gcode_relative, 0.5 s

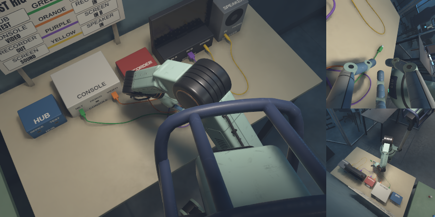R 343 -100 93, -46 -65 -61, -88 27 38, 26, tips 0 -21 147, 18 11 146, -18 10 147. Base. Camera 11 304 1113, 34 -26 -90, -65 -76 -2

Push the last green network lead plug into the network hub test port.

G91 G1 X-22.9 Y-43.1 Z-30.5 A1.3 B0.2 C-6.6 S26.3
